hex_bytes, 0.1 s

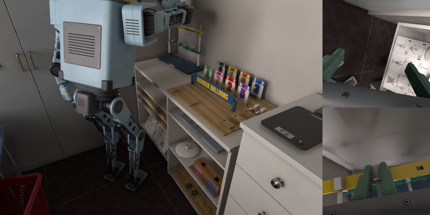R 135 324 1690, 60 71 37, 54 -1 -84, 15. L -533 994 1411, 45 80 39, 72 -58 37, 110. Base. Camera 1435, -1 55 84, 100 3 0

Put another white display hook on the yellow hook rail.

7F67FD80B800800800FFF800800800800800800000800800800
